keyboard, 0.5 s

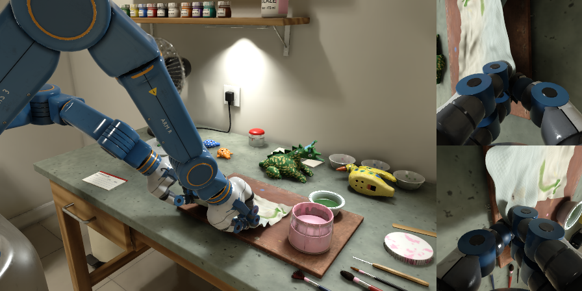R 51 418 611, 45 81 39, 56 -59 58, 0, tips 0 -5 116, 17 7 119, -16 8 120. L -76 421 727, 69 72 11, -51 59 -63, 0, tips 0 9 116, 16 -6 119, -16 -6 119. Camera 491, 0 37 93, 100 1 0

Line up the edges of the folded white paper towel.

R> r12 s3 k2 q1 j2 L> a4 r14 s5 k2 j1
